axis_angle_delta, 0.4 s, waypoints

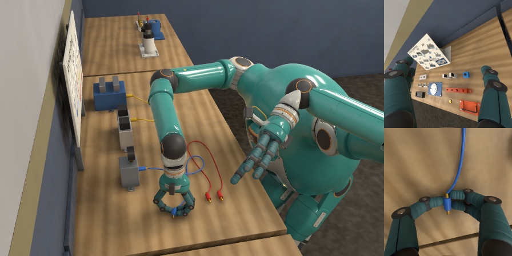R 523 70 0, 3 4 -100, -79 61 0, 11, tips 0 -17 130, 12 10 131, -12 13 131. L 500 360 332, 83 25 -50, -23 -67 -71, 126, tips 0 75 145, 12 -74 147, -12 -74 147. Base. Camera 934 906 859, -42 -75 -51, -87 49 0

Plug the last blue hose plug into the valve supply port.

right position: 0.1 -0.1 -0.1; rotation: -0.75 -0.58 0.32 0.1; gripper: 0.0; thumb: 0.0 0.8 -0.4; index: 0.0 -0.7 -0.3; middle: 0.0 -0.6 -0.3
left position: 0.1 0.0 0.0; middle: 0.0 0.0 0.0
base: 0.0 0.0 0.0
